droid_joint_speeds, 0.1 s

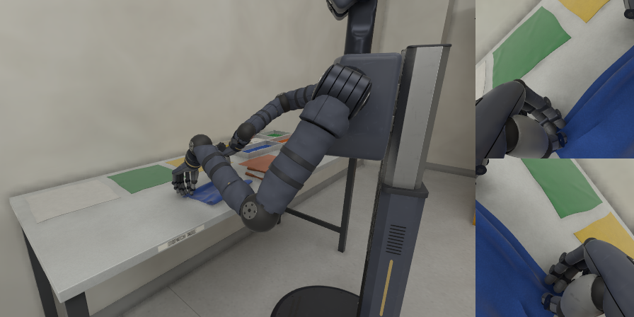R joints 76 31 -104 107 33 -67 87, 527 -67 815, 0 0 -100, 100 10 0, 9, tips 15 34 124, 22 59 126, 4 56 125, -13 54 122, -28 58 109. L joints 25 20 -27 102 25 -77 9, 560 124 816, 0 -1 -100, -92 39 0, 3, tips 15 -38 125, 22 -56 126, 4 -55 126, -13 -55 122, -28 -55 110. Torso joints 679. Base. Camera 31 875 1211, 39 -87 -29, -91 -41 0

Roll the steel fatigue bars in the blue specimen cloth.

[0.00, 0.02, 0.00, 0.03, -0.01, -0.01, 0.01, 0.99, 0.000, 0.011, 0.000, -0.004, -0.018, 0.001, 0.000, -0.015, 0.001, 0.000, -0.019, 0.004, 0.004, -0.019, 0.000, -0.01, 0.00, 0.00, 0.02, -0.01, -0.01, 0.01, 1.00, 0.000, -0.018, 0.000, -0.004, 0.020, -0.003, 0.000, 0.020, 0.001, 0.000, 0.019, 0.001, -0.001, 0.018, -0.005, 0.000, 0.000, 0.000, 0.00]
